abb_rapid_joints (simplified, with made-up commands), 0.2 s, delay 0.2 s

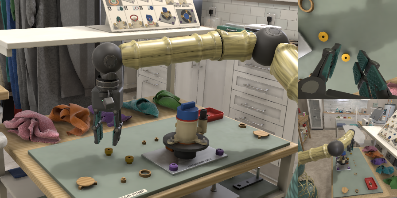R joints 118 29 71 94 -66 -85 -65, 766 -54 81, 0 -1 -100, 83 56 0, 40. Torso joints 405. Camera -42 660 533, 64 -71 -30, -73 -68 3
MoveAbsJ [118.1,29.4,70.9,93.7,-66.4,-84.6,-65.3], v10, fine, tool0;
g_MoveTo 39.6;
Set_torso [405.3];

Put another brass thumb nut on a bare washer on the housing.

MoveAbsJ [116.6,29.7,69.0,95.2,-67.9,-81.2,-64.8], v100, fine, tool0;
